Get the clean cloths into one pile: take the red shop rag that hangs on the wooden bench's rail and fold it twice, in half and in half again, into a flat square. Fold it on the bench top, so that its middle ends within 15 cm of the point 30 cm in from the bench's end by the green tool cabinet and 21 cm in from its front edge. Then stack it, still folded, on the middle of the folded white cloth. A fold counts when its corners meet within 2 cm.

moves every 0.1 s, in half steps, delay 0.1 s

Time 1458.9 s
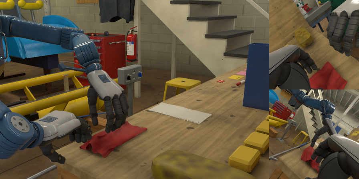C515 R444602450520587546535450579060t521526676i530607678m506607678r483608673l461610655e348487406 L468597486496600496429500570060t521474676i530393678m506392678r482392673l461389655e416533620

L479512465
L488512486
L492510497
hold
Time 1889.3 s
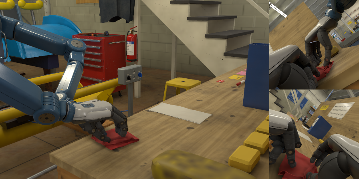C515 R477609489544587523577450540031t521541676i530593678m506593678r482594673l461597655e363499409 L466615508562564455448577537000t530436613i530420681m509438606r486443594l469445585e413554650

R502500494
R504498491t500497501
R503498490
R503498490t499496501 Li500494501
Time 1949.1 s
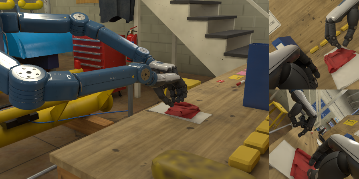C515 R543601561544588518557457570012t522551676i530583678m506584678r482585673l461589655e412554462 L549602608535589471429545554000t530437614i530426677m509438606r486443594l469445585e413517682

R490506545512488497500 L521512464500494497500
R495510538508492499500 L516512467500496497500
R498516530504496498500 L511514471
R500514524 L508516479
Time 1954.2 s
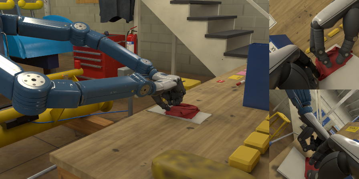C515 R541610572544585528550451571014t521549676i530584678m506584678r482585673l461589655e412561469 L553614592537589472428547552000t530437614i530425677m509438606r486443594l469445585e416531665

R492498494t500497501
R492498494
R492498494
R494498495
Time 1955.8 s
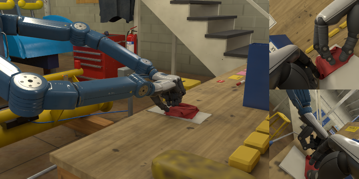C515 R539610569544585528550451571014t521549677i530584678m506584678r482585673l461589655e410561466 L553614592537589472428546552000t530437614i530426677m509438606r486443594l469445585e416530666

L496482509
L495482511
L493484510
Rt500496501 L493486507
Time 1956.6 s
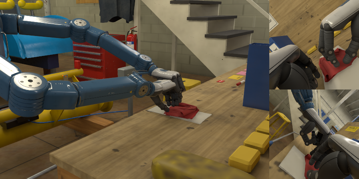C515 R539610569544585528550451571015t521548677i530584678m506584678r482585673l461589655e410561466 L552609595537589472428546552000t530437614i530426677m509438606r486443594l469445585e416526669

Rt500496500 L496498502
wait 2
Rt500496501 L494498501
L493498500
L490498497
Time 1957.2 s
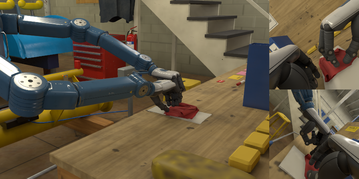C515 R539610569544585528550451571015t521548676i530584678m506584678r482585673l461589655e410561466 L552609595537589472428546552000t530437614i530426677m509438606r486443594l469445585e416525669

L486498495
L485500494
L486502495
L488506496
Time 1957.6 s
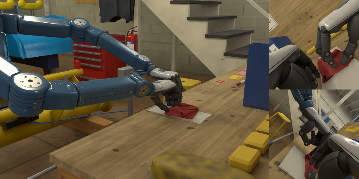C515 R539610569544585528550451571015t521548676i530584678m506584678r482585673l461589655e410561466 L550609593537589473428546552000t530437614i530426677m509438606r486443594l469445585e416525671

Rt500497501 L491508496
L492510497
L494510498
L494512498
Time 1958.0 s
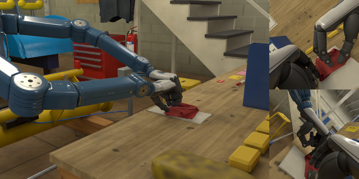C515 R539610569544585528550451571015t521548676i530584678m506584678r482585673l461589655e410561466 L549611592537589473428546552000t530437614i530426677m509438606r486443594l469445585e415526672

L496510499
L494508501
L494504501
L494502501
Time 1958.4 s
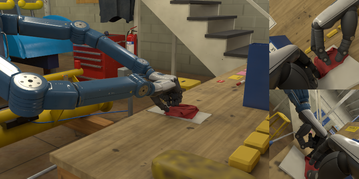C515 R539610569544585528550451571015t521548677i530584678m506584678r482585673l461589655e410561466 L549613592537589473428546552000t530437614i530426677m509438606r486443594l469445585e415529671

hold
Rt500497501
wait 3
R497498500 L494504501
R496498499
R495498496 L494504501
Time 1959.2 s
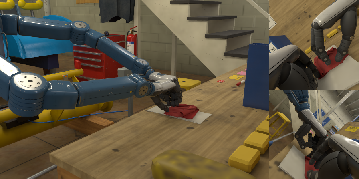C515 R539610569544585528550451571015t521548677i530584678m506584678r482585673l461589655e410561466 L548613592538588472428547552000t530437614i530425677m509438606r486443594l469445585e415529672

R494498495
R492498494
R493498493
R493498493
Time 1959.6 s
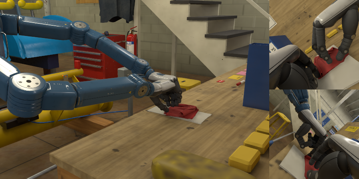C515 R538610568544585528550451571015t521548677i530584678m506584678r482585673l461589655e410561464 L548613592538588472428547551000t530437614i530425677m509438606r486443594l469445585e415529672

R494498495
hold
hold
R496498502
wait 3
R497498500
R496498499
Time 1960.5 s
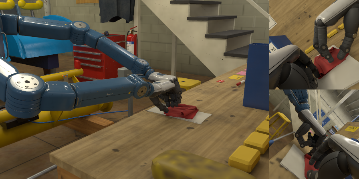C515 R538610567544585528550451571015t521548677i530584678m506584678r482585673l461589655e409561463 L548613592537588472428547552000t530437614i530425677m509438606r486443594l469445585e415529672

R495498496
R494498495
R494498495
R493498493
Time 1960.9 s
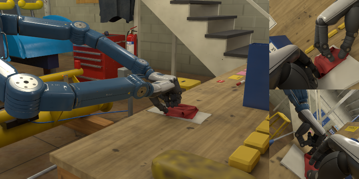C515 R537610565544585528550451571015t521548677i530584678m506584678r482585673l461589655e408561462 L548613592537588472428547552000t530437614i530425677m509438606r486443594l469445585e415529672

R493498493
R495498494
R495498494
R495498494t500496500
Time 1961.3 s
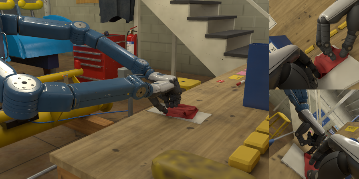C515 R537610564544585528550451571014t521549677i530584678m506584678r482585673l461589655e408561461 L548613592537588472428547552000t530437614i530424677m509438606r486443594l469445585e415529672

R495498496
R497498498
hold
R497496500
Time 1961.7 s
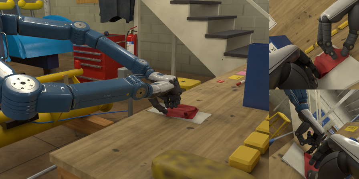C515 R536610563544585528550451571014t522549676i530584678m506584678r482585673l461589655e407562460 L548613592537588472428547552000t530437614i530425677m509438606r486443594l469445585e415529672

Rt500496501
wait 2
R497498500t500496502
hold
R497498498
R496496495t499496501
R497494493
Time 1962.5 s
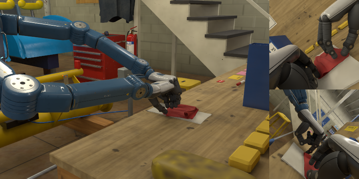C515 R536610562544585528550451571015t522548677i530584678m506584678r482585673l461589655e407561460 L548613592537588472428547552000t530437614i530424677m509438606r486443594l469445585e415529672

R498490496
R497484498
R496478495
R497472488497502500500t500501499
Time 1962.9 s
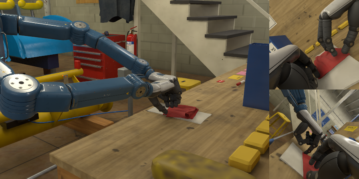C515 R536608561544585528550451571018t521545678i530584678m506584678r482585673l461589655e406561459 L548613592537588472428547552000t530437614i530425677m509438606r486443594l469445585e415529672

R497472480497504500500t500503499
R501476468494508501500e504476488
R506484457490514503500
R512486449489516505500t500501500
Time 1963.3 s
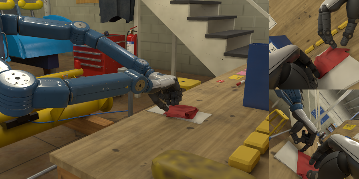C515 R537603554545586523553453570016t521547677i530584678m506584678r482585673l461589655e406557455 L548613592537588472428547552000t530437614i530425677m509438606r486443594l469445585e415529672

R513492448488518503500
R514492446486518502500
R512490452488518503500
R509492464492514501500
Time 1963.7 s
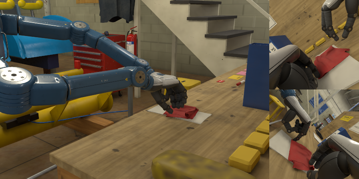C515 R541602541544589510564461566015t521548677i530584678m506584678r482585673l461589655e405554452 L548613592537588472428547552000t530437614i530425677m509438606r486443594l469445585e415529672

R504494478493508500500
R500496490
hold
hold
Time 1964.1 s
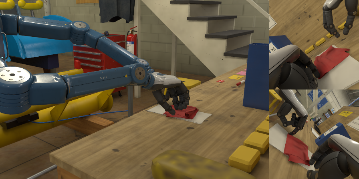C515 R542601536544590504568464564015t521548677i530584678m506584678r482585673l461589655e405553451 L548613592537588472428547552000t530437614i530425677m509438606r486443594l469445585e415529672

hold
hold
R498498503
R496498505
hold
R498498503
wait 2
R500498500503500500500
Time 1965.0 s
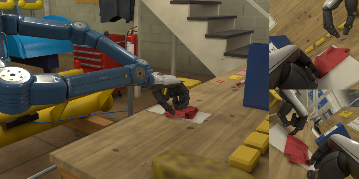C515 R542602537544589504567464564015t521548677i530584678m506584678r482585673l461589655e405553451 L548613592537588472428547552000t530437614i530425677m509438606r486443594l469445585e415529672

R504500495508500496500
R508506489515498493500
R512510487519496491500
R514510488520496490500
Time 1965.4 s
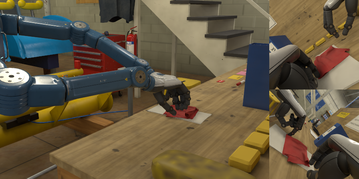C515 R543602536547588510566458562015t521548677i530584678m506584678r482585673l461589655e404555450 L548613592537588472428547552000t530437614i530425677m509438606r486443594l469445585e415529672

R513506489520496490500
R511504488519498491500
R512504487519500491500e493542520
R511504488519498491500
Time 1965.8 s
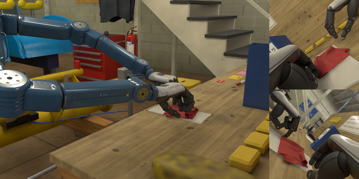C515 R547604534552582524561445557015t521548677i530584678m506584678r482585673l461589655e402556449 L548613592537588472428547552000t530437614i530425677m509438606r486443594l469445585e415529672

R509506491515498493500
R505504494512498494500
R502502497508500496500
hold
